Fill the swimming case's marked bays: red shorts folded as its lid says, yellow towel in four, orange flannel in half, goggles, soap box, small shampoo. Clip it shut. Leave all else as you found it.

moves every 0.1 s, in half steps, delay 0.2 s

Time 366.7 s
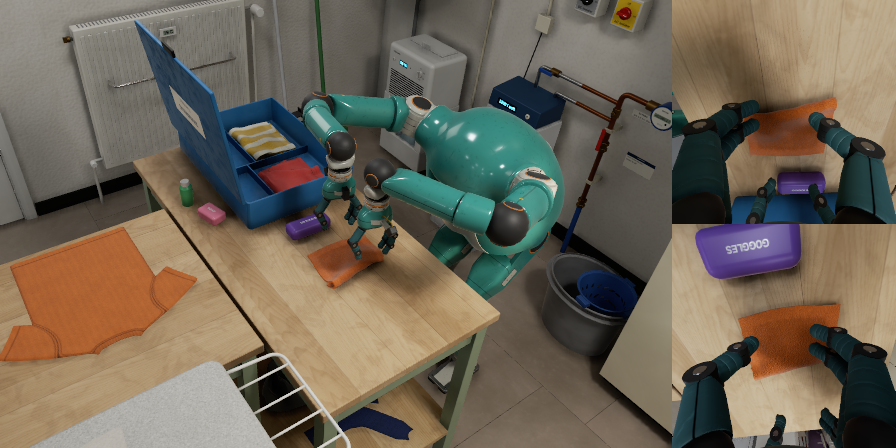C540 R514756562500600500586500551056t500463646i512536647m488536647e498712634 L535755533500600500414500449055t500537646i512465647m488464647e599700497

hold
R500500500
R500500502500502500500t500501500i500499500m500499500 L498500500500504500500t500499500i500501500m500501500
R507502507500514500500t500504500i500497500m500497500 L490502500500516500500
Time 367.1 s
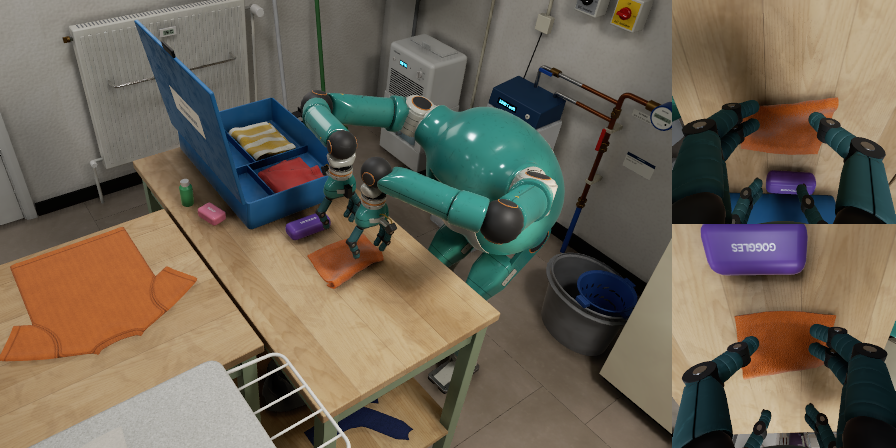C540 R514756563500600500583500556056t500463646i512536647m488536647e497712634 L534756534500600500417500444055t500537646i512465647m488464647e599700497

R512504512500528500500t500503500 L482502499500528500500
R515504514500536500500t500506499i500495499m500496499 L478502500500534500500t500496499i500504499m500504499e482502511
R513504514500536500500t500501500i500497500m500498500 L476502500500536500500t500497500i500503500m500503500
R515504514500536500500t500504500i500497500m500497500 L476504500500538500500t500494499i500505499m500505499
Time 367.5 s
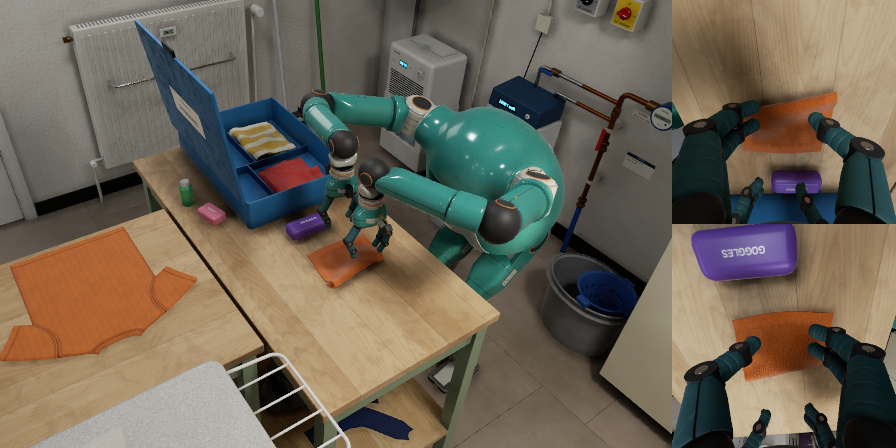C540 R517757565500600500591500541049t500467645i512533647m488533646e497712636 L531756534500600500409500459052t500535645i512466647m488466647e596701498

R515504514500536500500t500499500i500500501m500500501e500490510 L478504500500536500500t500499500i500501500m500502500
R514504512500536500500i500499500m500499500 L476506502500536500500t500497500i500503500m500503500
R516506509500536498500t500499500m500499500 L474506505500536500500t500500501i500500501m500499500
R518508507500536498500 L473508507500534500500m500500501
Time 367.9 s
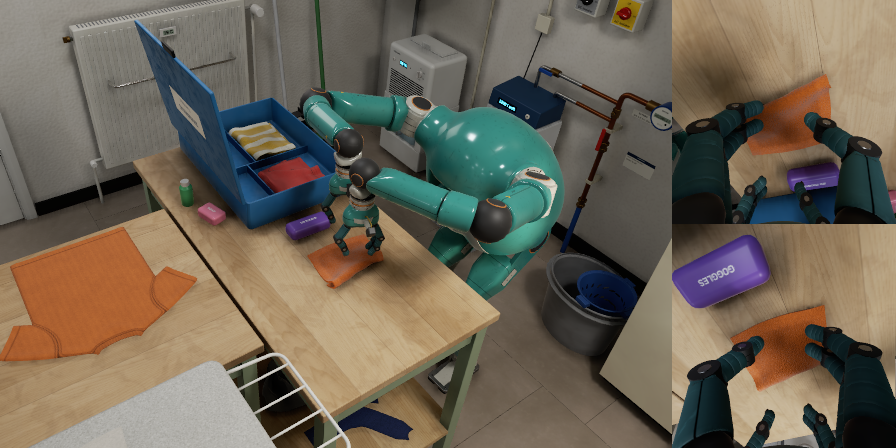C540 R519758568500600500598501519046t500468645i512531647m488532647e497711638 L526757534500600500402500482045t500531645i512470646m488469646e592703501

R516508507502534500500 L471510509500534500500t500499500i500501500
R516506507500534500500t500503500i500497500m500497500 L471510509500536500500t500500499i500501500m500501500
R515506505500536500500t500502500i500499500m500498500 L473508509500536502500t500499500
R515510503500536500500t500504499i500497499m500497499 L475510511500536502500
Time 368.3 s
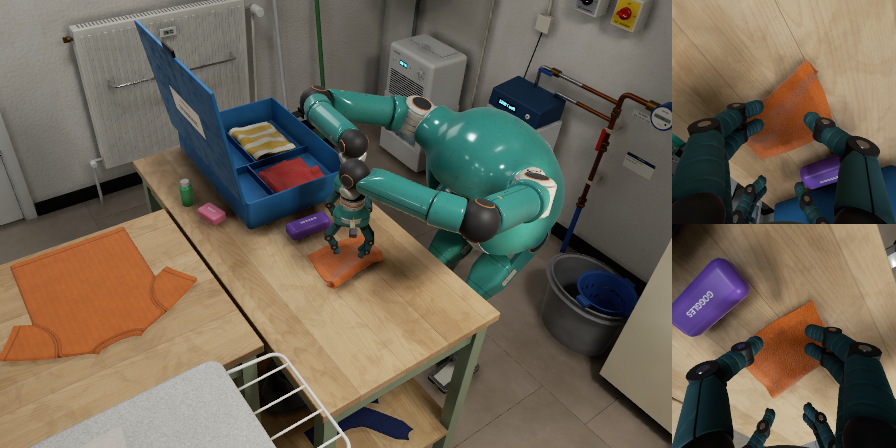C540 R523759569500600500600500492045t500468645i512531647m488531647e497711639 L520759536501600500400501508044t500531645i512470647m488469647e586705504

R514514499500536500500t500501500i500499500m500499500 L476514514500536500500i500501500
R514514499500536500500e502494498 L477516518500536500500m500501500
R512514500500536500500 L475516519500536500500t500499500
R512512500500534498500 L475514517500534502500
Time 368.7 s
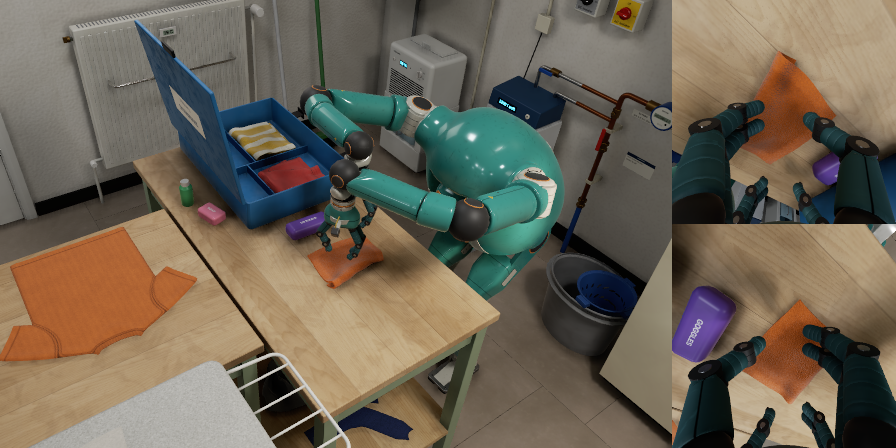C540 R526762570500600500593500463040t500471645i512528646m488528646e497710638 L514762539501600500408501538042t500530646i512471647m488470646e582708508

R512514500500536498500 L475516517500534500500
R511514496500534500500 L479514516500534500500
R510516490500532500500 L485514517500534500500
R510516490500532500500 L485516517500532502500
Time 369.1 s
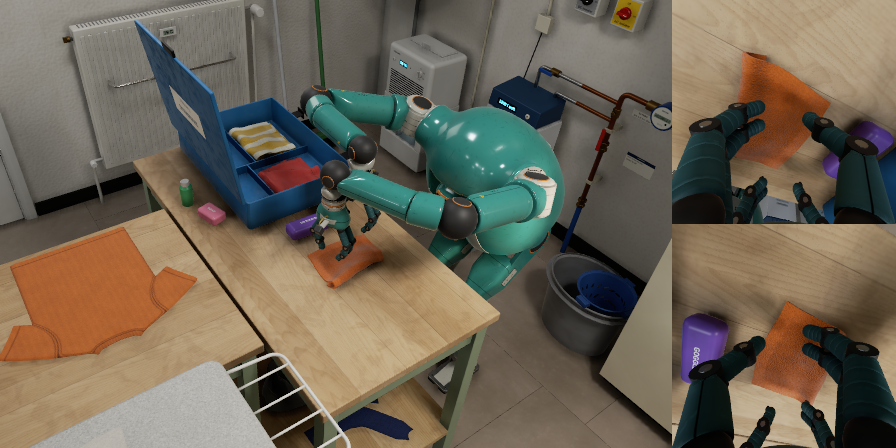C540 R529764570500600500582500442041t500470645i512528647m488528647e497710637 L510764542501600500418501558041t500529646i512471647m488471646e577711512

R510516490500532500500 L485520519500532502500
R510518490500532500500e504496489 L485520517500532500500
R508518490500532500500e504498489 L485520517500530500500
R505520495500520500500 L492522510500520500500
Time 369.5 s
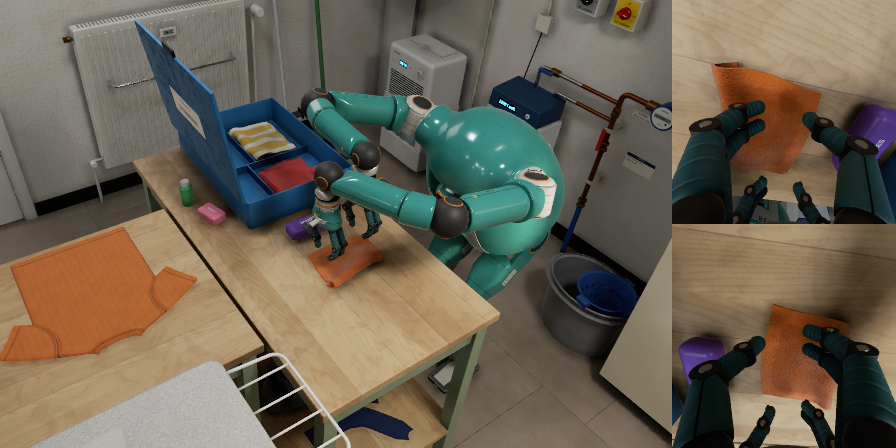C540 R531768567500600500566500425041t500470645i512528647m488528647e498711634 L506768546500600500435500576041t500529646i512471647m488471646e574713516

R502524500 L496524503
R500528500 L500524498e500504498
R500530500 L500524498
R500520500 L500514498
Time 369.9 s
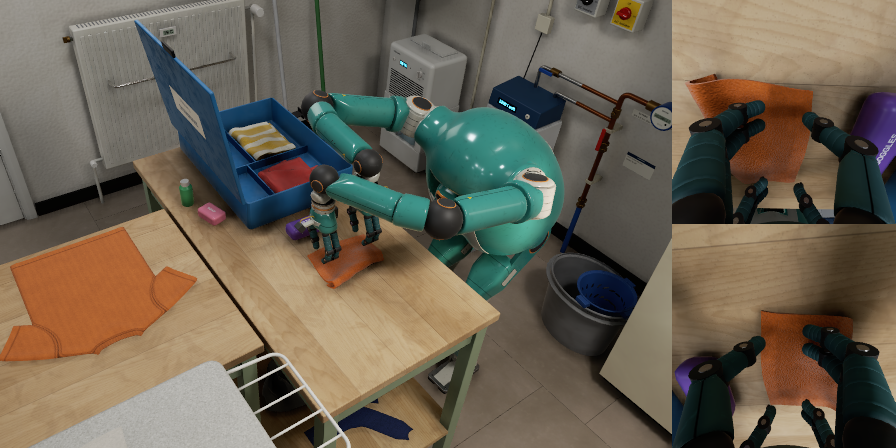C540 R532773567500600500556500417041t500470645i512528647m488528647e498713633 L505773548501600500444500583041t500529646i512471647m488471646e572716517

L500506500
hold
hold
L500500500
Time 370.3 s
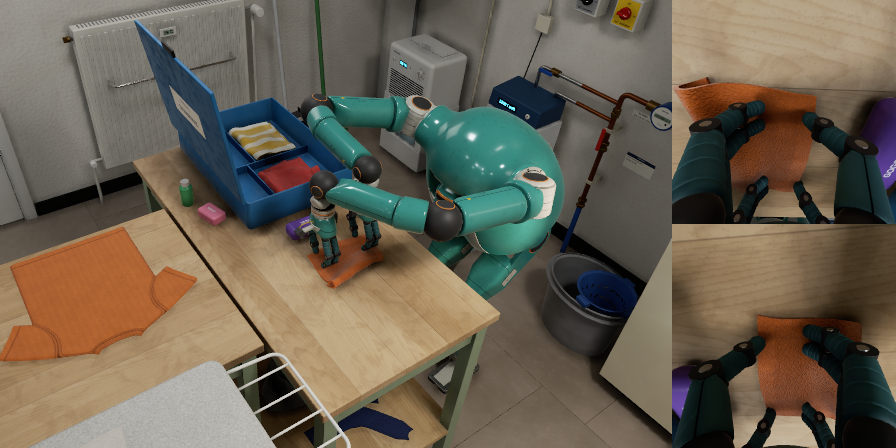C540 R532776567500600500556500417041t500470645i512528647m488528647e497714633 L505775548500600500444500583041t500529646i512471647m488471646e572716516

R500502500 L500504500
R500506500 L500506500
R500508500 L500508500
R500508500 L500508500
R500508500 L500510500
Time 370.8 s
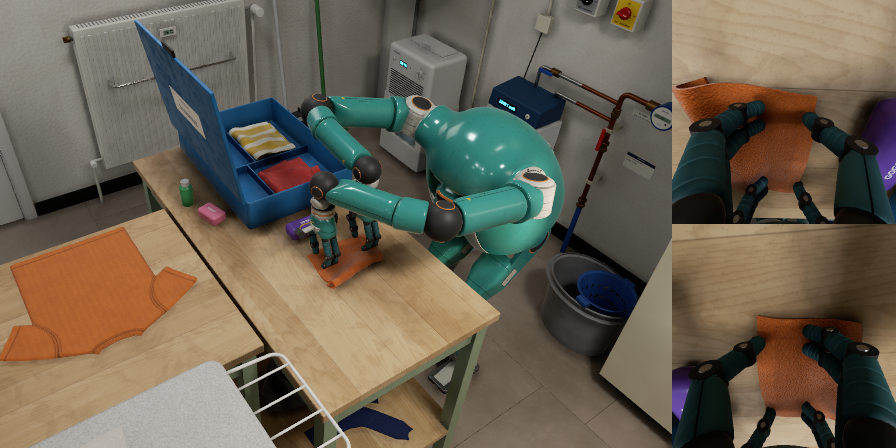C540 R532776566500600500556500417040t500471645i512528646m488528646e497714633 L505776548500600500444500583041t500529646i512471647m488471646e572717516

R500508500 L500510500
Ri500501500 L500508500500500500500t500501500
Rm500501501 Lm500501500
Rt500500501
L500510500
Ri500502501m500502501
Lm500501501
hold
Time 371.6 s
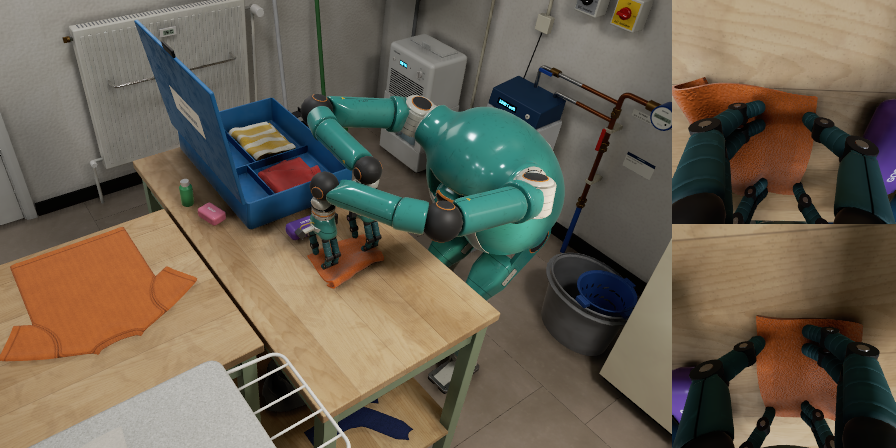C540 R532777566500600499556500417040t500470646i512528646m488528647e497715633 L505777548500600500444500583041t500529645i512472646m488472647e572717516

hold
Rt500503499i500499500m500499500 L500508500t500497500i500502500m500502500
Rt500507498i500496499m500495499 Lt500491498i500507499m500507499
Rt500510497i500493498m500493498 Lt500485496i500511497m500511497
Rt500509498i500493499m500493499 Li500511497m500511497
Rt500511497i500490498m500490498 Lt500491498i500509499m500509499
Rt500509498i500492499m500491499 L498506500t500498500i500504500m500504500
Rt500505500i500495500m500495500 Lt500501501i500501501m500501501
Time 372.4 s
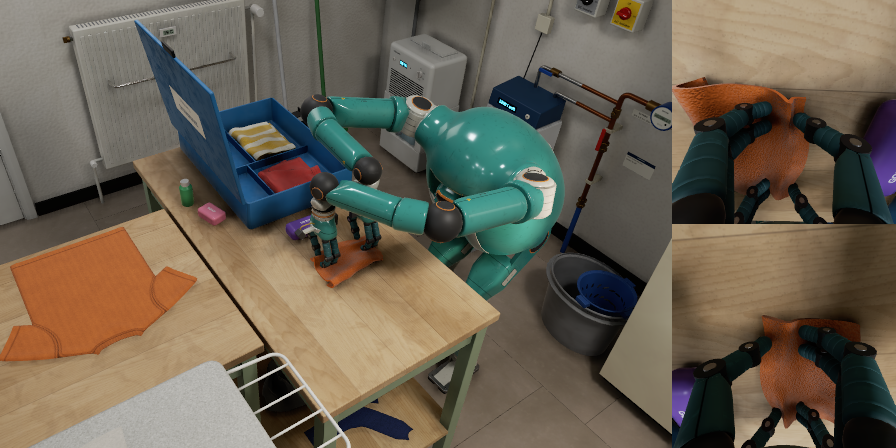C540 R532777566500600499556499417021t500482643i512520645m488520645e497715633 L505777548500600500444500583015t500515642i512483644m488483644e572717516

R498506502t500500501i500499501 L500508500t500503502
Rt500498502m500500501 Li500498502m500499502
R498508500t500497502 Lt500503502m500498502
Rt500497502i500501501m500501501 Lt500503502i500497502
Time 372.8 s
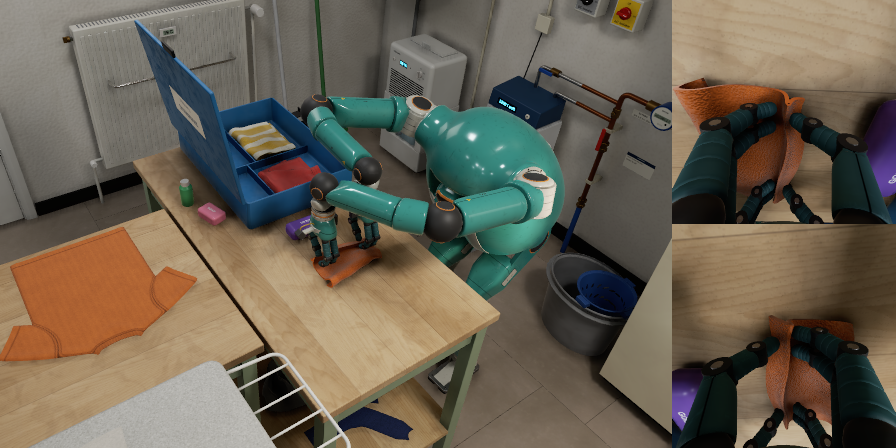C540 R532777566500600499556499417012t500486642i512516645m488516644e497715633 L505777548500600500444500583014t500515643i512485644m488484644e572717516

hold
Rt500497501i500502501 Lt500503501
Rt500495502i500504502m500504502 Lt500505501i500496501m500496501
Rt500493502i500506502m500506502 L500508500t500506501i500494501m500494501
Rt500492502m500507502 Lt500506501
R498508502t500492501i500507502m500508502 Lt500506502i500494502m500494502
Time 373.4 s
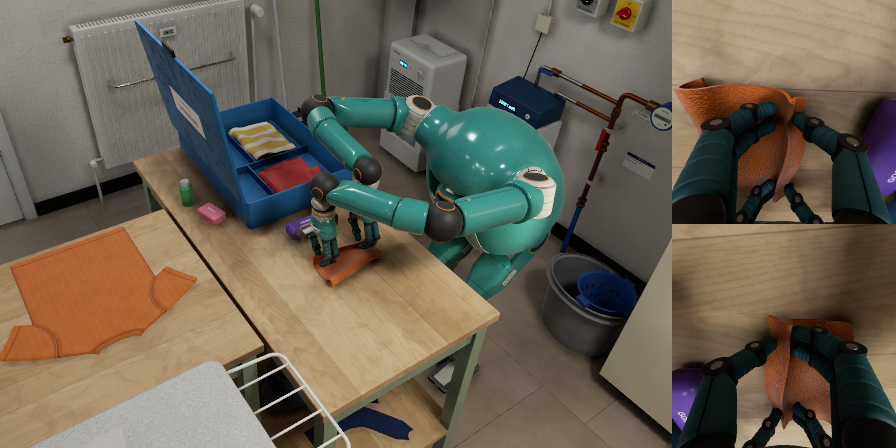C540 R532777566500600499556499417016t500483644i512516645m488516645e497715633 L505777548500600500444500583019t500519644i512483645m488483645e572717516

Rt500493501i500507502m500508502 Lt500505502i500494502m500494502
R498508500t500494501i500508502m500508502 Lt500505502i500494502m500494502
Rt500495501m500507502 Li500494502m500494502
Rt500501500i500501501m500501501 Lt500499500i500499501m500500501
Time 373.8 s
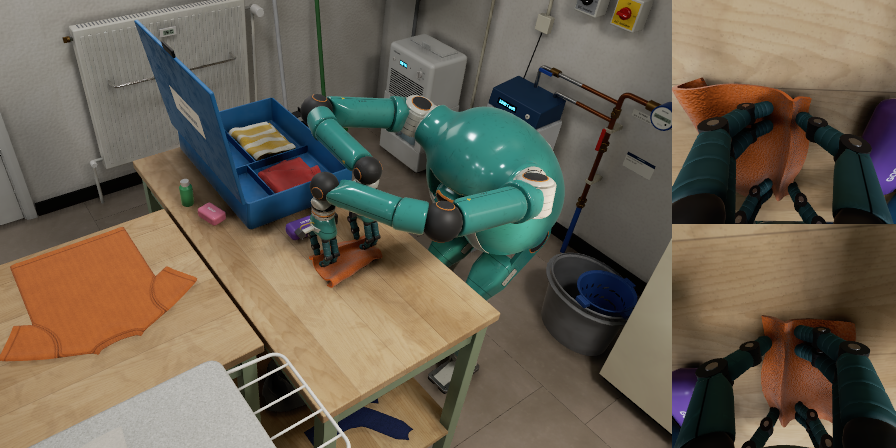C540 R532777567500600499556499417027t500476645i512521646m488521646e497715633 L505777548500600500444500583026t500523645i512479646m488479646e572717516

R500506500t500510498i500494499m500494499 Lt500494498i500504499m500504499
Rt500517495i500488497m500488497 Lt500490497i500507498m500507498
R498508500t500519492i500485495m500486495 L500508498t500491497m500507498
Rt500515494i500487496m500487496 Lt500488496i500509498m500509498
Rt500506499i500494499m500494499 L500506500t500490496i500509498m500509498
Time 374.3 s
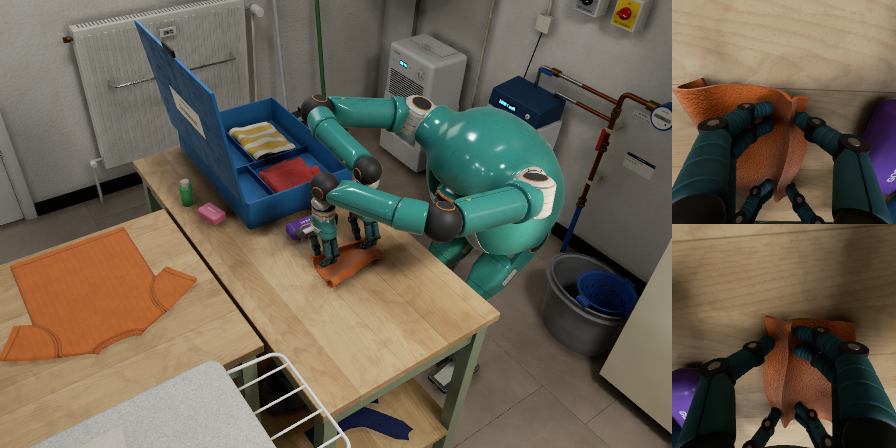C540 R532777566500600500556499417009t500488642i512514644m488514644e497715633 L505777548500600500444500583016t500516643i512483645m488483645e572717516

R498506500t500501501i500498501m500498501 L500508500t500494498i500506499m500506499
Rt500499501i500499501m500499501 Lt500499500i500503500m500502500
Rt500498502i500500501m500500501 Lt500501502i500501501m500500501
R498508500t500497502i500501501m500501501 Lt500502502i500499501m500499501
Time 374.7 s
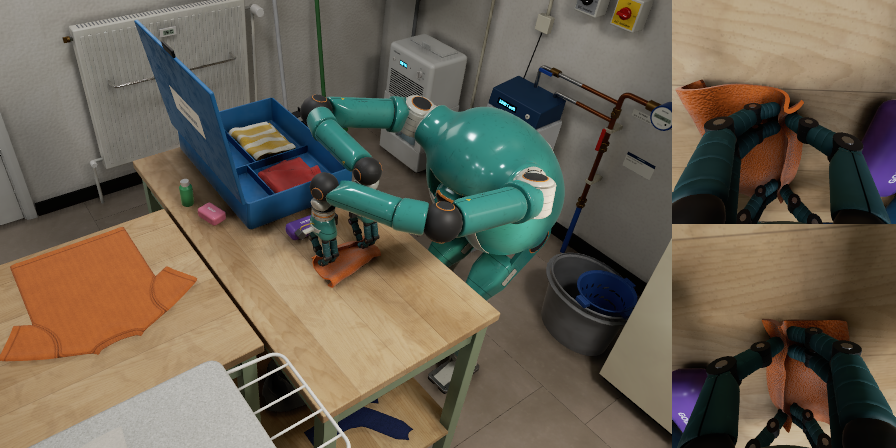C540 R532777566500600499556499417003t500490642i512510644m488510644e497715633 L505777548500600500444500583006t500511642i512488644m488489644e572717516

Rt500497502m500502501
Rt500496502i500503502m500503502 L500510500t500502501i500499501
Rt500495503i500504503m500504503 Lt500498500i500502500m500501500
Rt500494503i500505503m500505503 Lt500494498i500505499m500504499
R498508500t500499501i500501501m500502501 Lt500487494i500510496m500510496
Rt500507498i500495499m500496499 L500508500t500482491i500515495m500514495
R498508500t500513494i500491496m500491496 Li500514495
Rt500511495i500492497m500492497 Lt500485492
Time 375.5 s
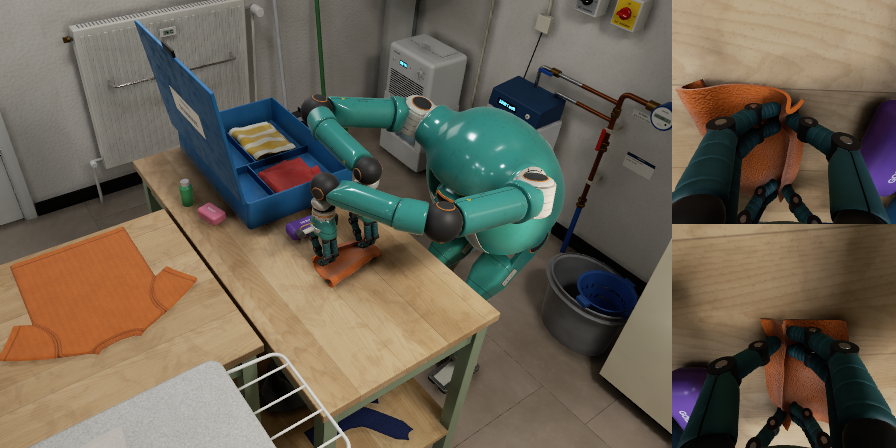C540 R532777566500600499556500417004t500489644i512510645m488511645e497715633 L505777548500600500444500583002t500509643i512489644m488491644e572717516

Rt500515493i500488495m500489496 Lt500479488i500517492m500517492
Rt500516492i500487495m500488495 L498510498
Rt500524486i500481491m500482491 Lt500476486i500520491m500519491
Rt500526484i500479490m500480490 L500508498t500475485i500520490m500520490
Ri500479489m500479490
R500508500 Li500520490
hold
Rt500526483
R498508502
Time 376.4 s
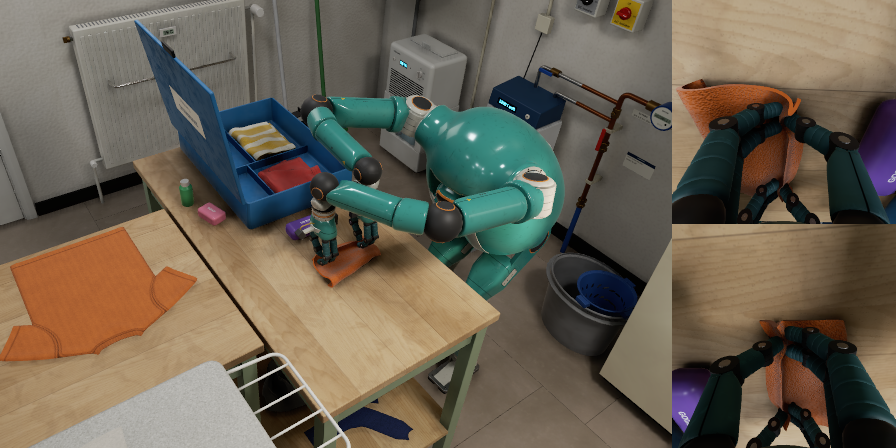C540 R532777566500600499556500417000t500492643i512508645m488508644e497715633 L505777548500600500444500583000t500508642i512491644m488491644e572717516

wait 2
R502486498 L503488495
R503466493 L505468493
R506452489 L506454491m500520490
R510450490 L507450493
R510450490 L507448493
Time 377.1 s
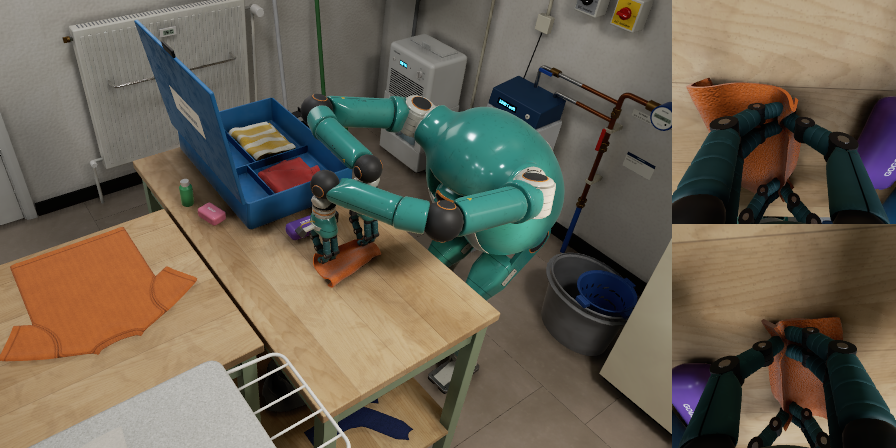C540 R532772565500600500556500417000t500492643i512508645m488508644e498712632 L505773547500600500444500583000t500507642i512492644m488491644e573714515

R507452493 L508448490500498500500
R505454495500494500500 L512452488498490500500
R502458498500484502500 L516456485498484502500
R502458500499480504500e508474501 L517458483498480502500
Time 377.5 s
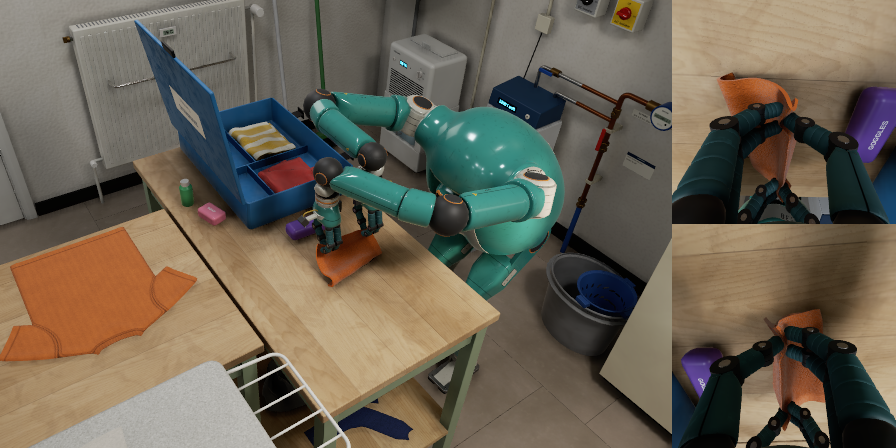C540 R534761563500600500558500418000t500492643i512508645m488508644e500707630 L508761545500600500442500581000t500507642i512492644m488491644e576709514

R502460502499480504500e509472503 L517458483498480502500i500520490
R502460500498480502500 L517460483498480502500
R502460498498480502500 L517458483498480502500m500520490
R502460498498480502500 L517460481498480502500
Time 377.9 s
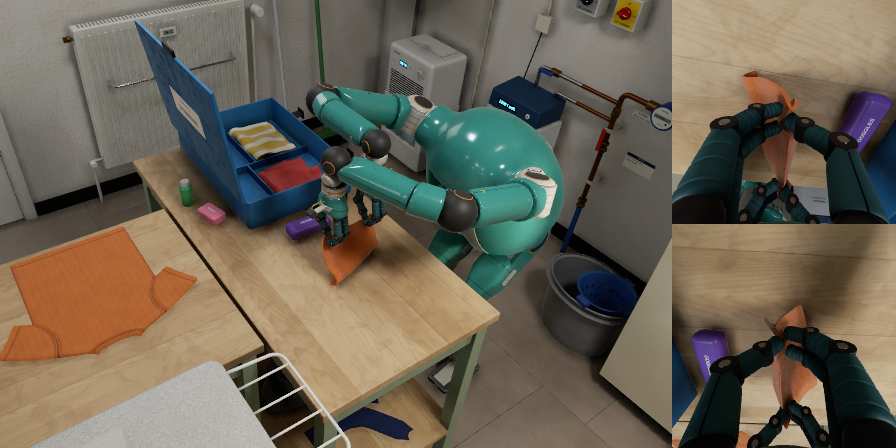C540 R534753564498600499568501427000t500492643i512508645m488508644e502702630 L511753541498600498432500573000t500507642i512492644m488492644e580704511

R500460500499480504500 L517462483498480502500
R499466504499478506500 L522466486497478505500t500476485m500520490
R499474508499474506500 L525472491497474507500
R498480511499472508500 L525476493497470509500
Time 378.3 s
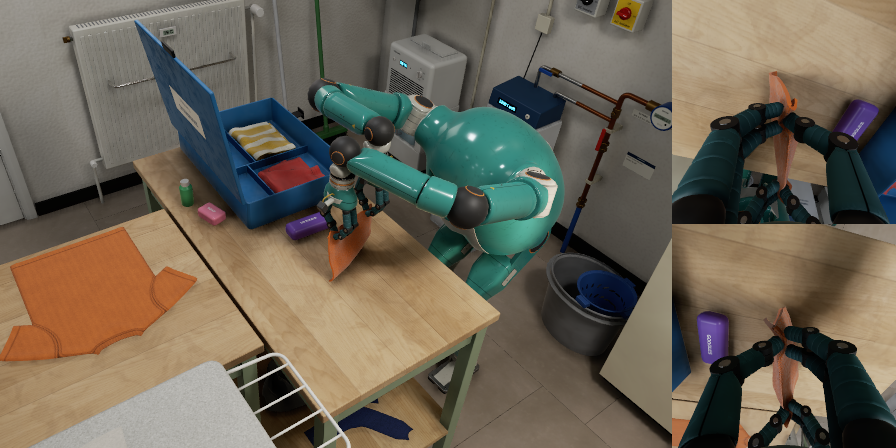C540 R534744563495600497578502438000t500492643i512508645m488508644e503699630 L515744538496600497421499562000t500507642i512492644m488492644e584699509

R497480509497470509500 L526478495499470508500
R497478509497470509500 L524480496499472508500
R496476509497472509500 L523480494497472509500
R495476507497472509500 L525478493497472509500e529476491
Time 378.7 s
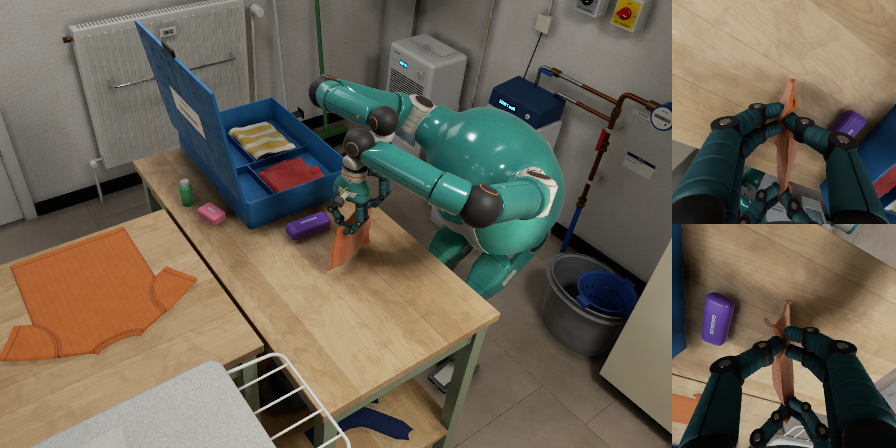C540 R534739565490599494591506458000t500492643i512508645m488508644e503698632 L521738536490599494409494541000t500507642i512493644m488492644e591696505

R495478507499472508500 L528478495497470507500
R497486509501472508500e500492510 L529484501499470506500
R497494509501470508500e500490512 L530492507501472508500
R497498509501472508500e501486516 L530498509501472508500
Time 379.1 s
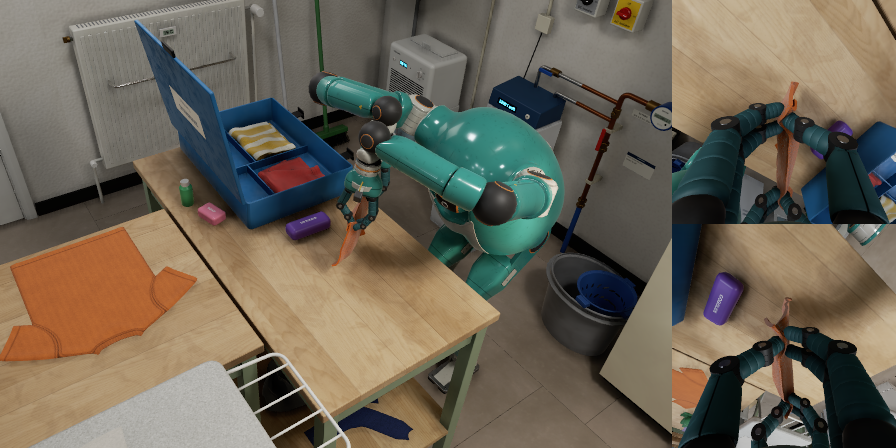C540 R533734567486598490597512478000t500492643i512508645m488508644e503696634 L526734535486598489403489521000t500506642i512493644m488492644e597692503

R496496509501472508500e502484520 L528500509501472508500m500520490
R496496509501472508500e501486518 L528498509501472508500
R496498509501472508500 L528496509501472508500
R496496509502472510500 L528496509503472508500
